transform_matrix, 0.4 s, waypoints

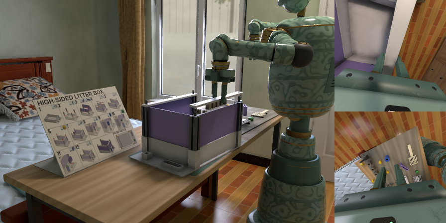R 481 -234 1135, 0 0 -100, -100 0 0, 24. L 43 612 1028, 0 -1 -100, -99 -16 0, 29. Base. Camera -746 1544 1265, 75 -62 -23, -64 -77 0
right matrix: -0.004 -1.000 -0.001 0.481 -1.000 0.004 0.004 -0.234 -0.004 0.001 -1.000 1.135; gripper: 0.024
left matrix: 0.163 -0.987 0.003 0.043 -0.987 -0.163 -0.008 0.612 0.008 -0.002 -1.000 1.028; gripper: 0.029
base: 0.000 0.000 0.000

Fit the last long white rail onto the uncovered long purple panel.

right matrix: -0.004 -1.000 -0.002 0.481 -1.000 0.004 0.004 -0.234 -0.004 0.002 -1.000 1.134
left matrix: 0.163 -0.987 0.002 0.039 -0.987 -0.163 0.004 0.612 -0.004 -0.002 -1.000 1.024; gripper: 0.000
